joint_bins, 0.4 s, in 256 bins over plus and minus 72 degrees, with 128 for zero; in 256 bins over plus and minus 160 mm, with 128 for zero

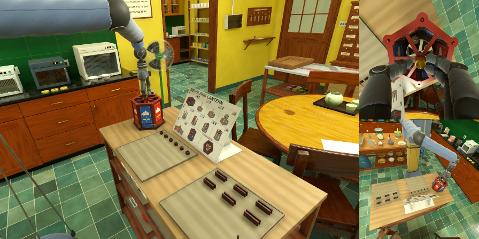R joints 92 4 -109 65 -73 9 101, 894 90 215, 1 1 -100, 62 79 1, 31, tips 0 -27 177, 15 26 178, -15 26 178. Torso joints 903. Base. Camera 307 -1088 679, 52 72 -45, 80 -60 -5

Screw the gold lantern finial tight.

135 124 114 129 138 139 61 52 128 128 128 128 128 128 128 128 128 127 128 128 128
